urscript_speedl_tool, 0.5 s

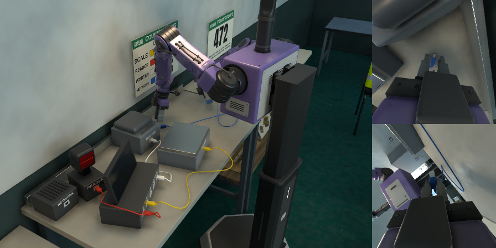R 138 919 1766, 21 25 -95, 34 89 31, 16. L -129 927 1577, -15 99 -6, -38 0 92, 24. Base. Camera 992, 1 52 85, 100 -1 0

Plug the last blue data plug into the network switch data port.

speedl(in_tool([0.000, 0.000, 0.000, 0.00, 0.00, 0.00]), a=5) # right
rq_move(254) # right
speedl(in_tool([-0.002, 0.003, 0.044, 0.00, 0.00, 0.00]), a=5) # left
rq_move(190) # left
set_base([0.000, 0.000, 0.000])
